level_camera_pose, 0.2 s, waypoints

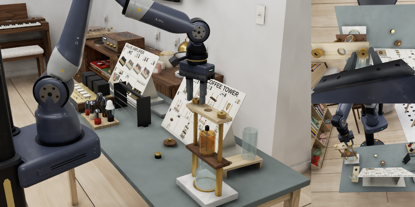R 122 442 1188, 0 100 -1, -70 0 71, 42. Base. Camera 762, -1 36 93, 100 2 0
R531610547500600499430500571042 B500500500

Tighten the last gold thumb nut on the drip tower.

R530610547500600499413500549042
